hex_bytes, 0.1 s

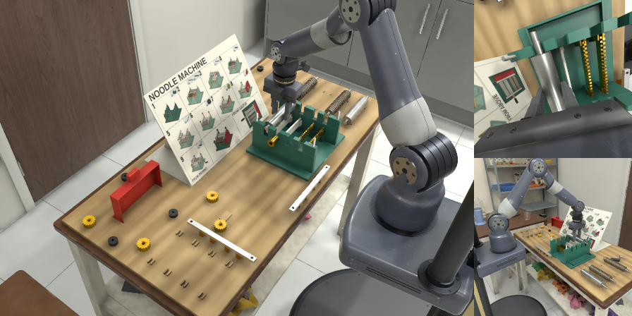R 146 916 1170, 0 100 0, 81 0 -58, 33. Base. Camera 1791, 1 69 73, 100 -1 0

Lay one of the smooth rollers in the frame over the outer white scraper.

7FF7FD841800800800FCA800800800
